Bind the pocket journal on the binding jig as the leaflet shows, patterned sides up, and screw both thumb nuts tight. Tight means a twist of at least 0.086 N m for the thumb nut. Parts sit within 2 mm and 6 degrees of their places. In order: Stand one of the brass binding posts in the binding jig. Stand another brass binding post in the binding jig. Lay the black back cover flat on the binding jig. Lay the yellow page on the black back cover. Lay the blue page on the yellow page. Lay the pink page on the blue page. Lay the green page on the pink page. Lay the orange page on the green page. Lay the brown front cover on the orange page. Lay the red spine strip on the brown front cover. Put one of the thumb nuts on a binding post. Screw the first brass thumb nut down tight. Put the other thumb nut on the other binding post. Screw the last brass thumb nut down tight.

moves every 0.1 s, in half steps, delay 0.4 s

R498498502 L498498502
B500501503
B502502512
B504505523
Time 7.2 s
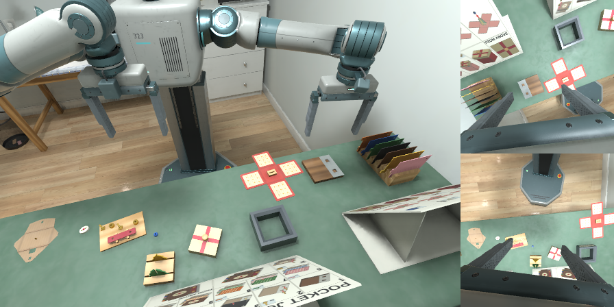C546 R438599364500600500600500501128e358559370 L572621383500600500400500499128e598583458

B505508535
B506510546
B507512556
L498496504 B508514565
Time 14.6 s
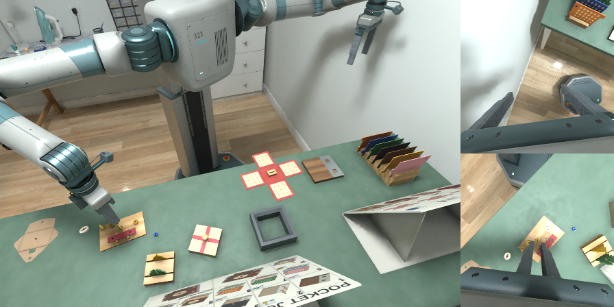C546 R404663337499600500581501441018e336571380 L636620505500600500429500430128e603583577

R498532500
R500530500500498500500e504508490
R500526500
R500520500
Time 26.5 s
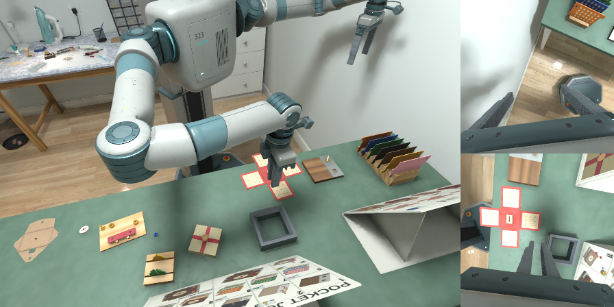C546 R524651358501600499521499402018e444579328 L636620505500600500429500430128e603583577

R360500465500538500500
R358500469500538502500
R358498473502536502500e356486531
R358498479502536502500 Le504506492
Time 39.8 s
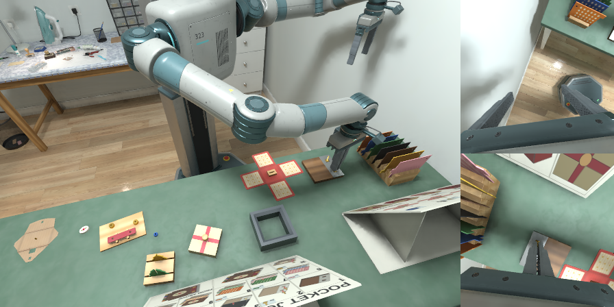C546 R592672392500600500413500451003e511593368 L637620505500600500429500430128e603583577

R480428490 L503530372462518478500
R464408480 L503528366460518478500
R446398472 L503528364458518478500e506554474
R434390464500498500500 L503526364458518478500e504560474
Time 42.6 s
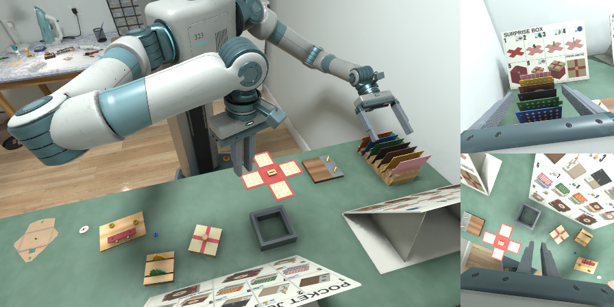C546 R500614339500600498415499447018e418564327 L640647404523541412403500475128e599633544

R430506462498498502500
R458502480 L500500502
hold
hold
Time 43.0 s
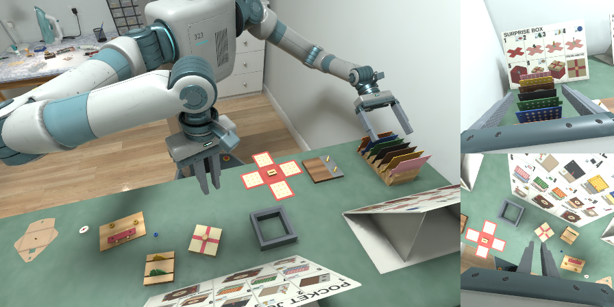C546 R481616328500600499415499447018e399567331 L640647404523541412403500475128e599633544

R498498500
hold
hold
hold
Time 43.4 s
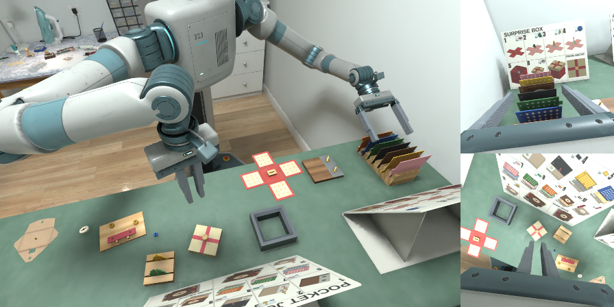C546 R476616326499600498416498446018e394568332 L640647404523541412403500475128e599633544

hold
R502498504 L498496504
hold
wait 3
L500502498
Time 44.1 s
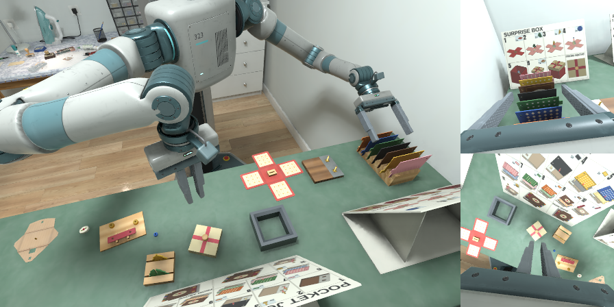C546 R477616326499600498416498446018e395568332 L640647404523541412403500475128e599633544

L504506494
L506512484
L510518478
L510520474
L508518474
L506514478
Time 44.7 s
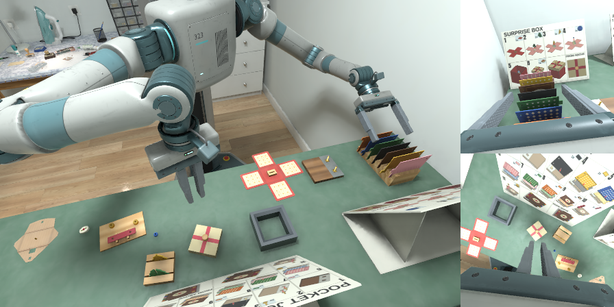C546 R477616326499600498416498446018e395568332 L641647404523541412403500475128e599633543

L504510486
L502504492
hold
hold
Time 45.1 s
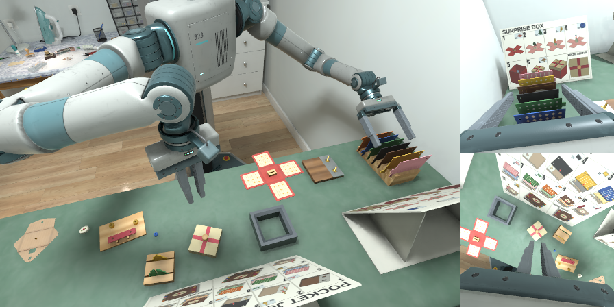C546 R477616326499600498416498446018e395568332 L642651400523541412403500475128e599635539

L498498502500500500487
hold
hold
hold
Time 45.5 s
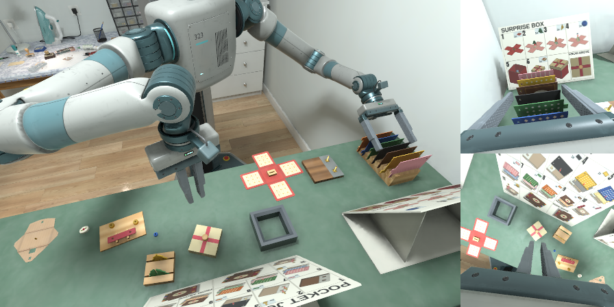C546 R477616326499600498416498446018e395568332 L643652398523541412403500475128e599636537

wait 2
L500490502
L500480500
L498460498502500500500
L496442494504500502500
L492426486512500504500
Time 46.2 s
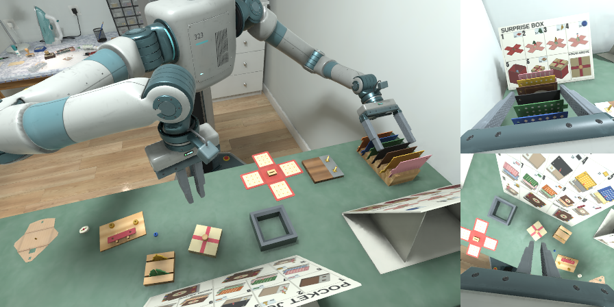C546 R477616326499600498416498446018e395568332 L643652398523541412403500475119e599636537

L486418478520500506500
L478416470530500508500
L470424470536500508500
L458446474540500510500
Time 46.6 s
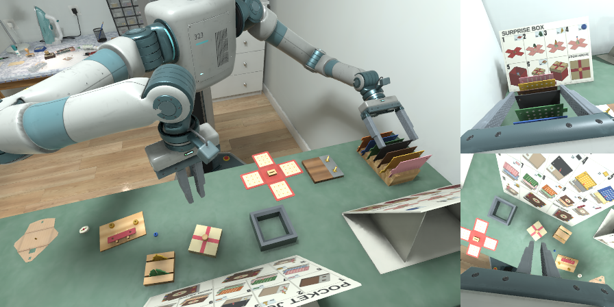C546 R477616326499600498416498446018e395568332 L643646397523542412403500474119e602633535

L446472480542500510500
L438496486544500512500
L430510490546502512500
L428516492546502512500
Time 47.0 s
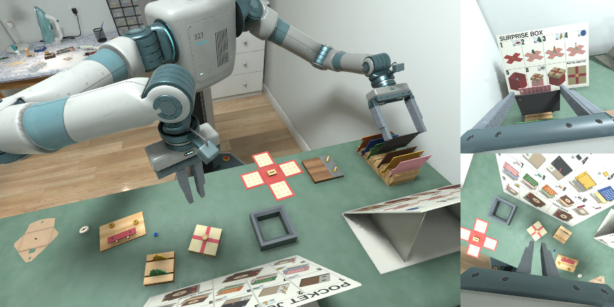C546 R477616326499600498416498446018e395568332 L639633392521556420403500474119e609623523

L426518492548500512500
L426518494548500512500
L426518494548500512500
L426518494546500512500
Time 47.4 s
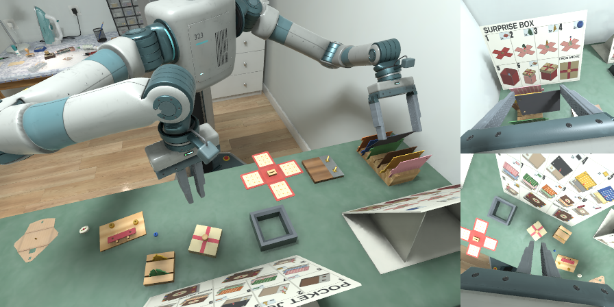C546 R477616326499600498416498446018e395568332 L629633390517575436403500475119e612616508

L426518496546500512500
L424522496546500512500e482450398
L426528496548500510500e484436406
L426542496548500510500e482430410
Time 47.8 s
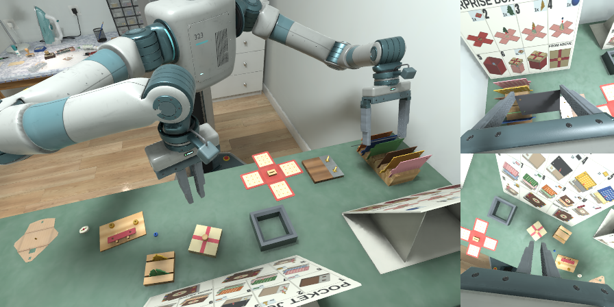C546 R477616325499600498416498446018e395568332 L618636388511590458403500475119e611610491

L428556496546500512500e476438412
L426566496546500512500e466448410
L428570496546500512500e456454404
L426570496546500512500e444464398
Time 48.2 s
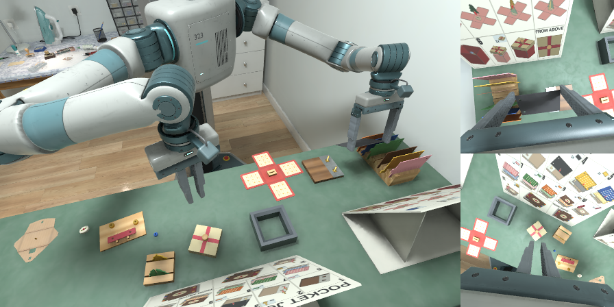C546 R477616325499600498416498446018e395567332 L605640386505598483403500475119e608602476

L428568496544500512500e434474396
L436564498538500510500e430494402
L448558498532500508500e430510418
L464550500522500504500e444520444
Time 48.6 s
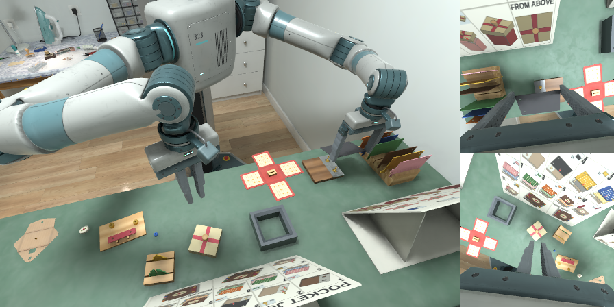C546 R477616325499600498416498446018e395567332 L593652385498599510403500475119e602594461

L480544502512500502500e460522460
L490532502
L496520502
L498510504
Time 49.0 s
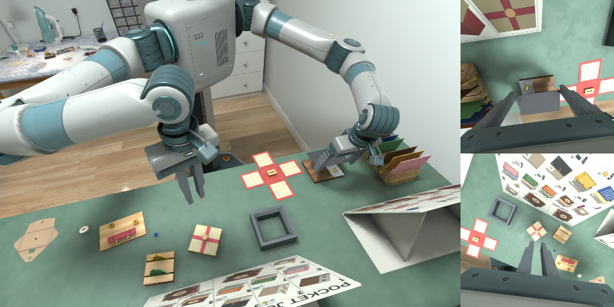C546 R477616325499600498416498446018e395567332 L583662384492595531403500475119e592594448

L500504504
hold
hold
hold
